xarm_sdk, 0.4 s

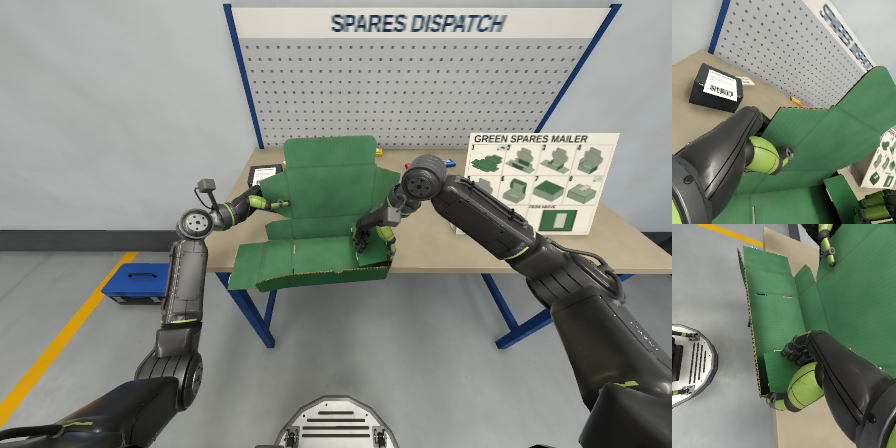R 444 -96 95, -21 -17 -96, 52 81 -26, 62, tips 15 8 124, 21 85 126, 4 86 125, -12 84 122, -27 88 109. L 582 138 140, 16 -94 -29, -99 -16 -2, 0, tips 16 -39 123, 21 -51 126, 6 -50 125, -12 -50 121, -28 -49 109. Base. Head 0 45. Camera 104 0 532, 70 0 -71, 0 -100 0
right.set_servo_cartesian([444.0, -95.8, 95.3, -165.1, -4.6, 146.0])
right.set_gripper_position(550)
right.move_thumb(14.9, 8.3, 124.5)
right.move_index(20.9, 85.2, 125.5)
right.move_middle(4.4, 85.8, 125.3)
right.move_ring(-12.4, 84.1, 121.9)
right.move_little(-27.4, 87.7, 108.8)
left.set_servo_cartesian([582.0, 137.7, 140.0, -175.9, -73.0, -84.9])
left.set_gripper_position(0)
left.move_thumb(16.1, -39.3, 123.2)
left.move_index(21.0, -50.7, 125.6)
left.move_middle(5.6, -50.3, 124.7)
left.move_ring(-12.2, -49.9, 121.1)
left.move_little(-28.4, -49.0, 108.9)
base.move(0.0, 0.0, 0.0)
head.move(0.0, 45.1)

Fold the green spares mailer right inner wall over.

right.set_servo_cartesian([451.5, -107.2, 91.2, -170.3, -3.4, 162.4])
right.set_gripper_position(553)
right.move_thumb(14.9, 8.6, 124.5)
right.move_index(20.9, 84.6, 125.5)
right.move_middle(4.4, 86.2, 125.6)
right.move_ring(-12.4, 86.1, 121.9)
left.set_servo_cartesian([582.3, 137.5, 137.7, -177.2, -72.7, -83.7])
left.set_gripper_position(3)
left.move_thumb(19.1, -78.3, 100.2)
left.move_index(18.2, -21.8, 108.6)
left.move_middle(4.7, -41.3, 119.7)
left.move_ring(-11.6, -46.9, 119.9)
left.move_little(-27.4, -47.0, 108.0)
head.move(-0.1, 45.1)
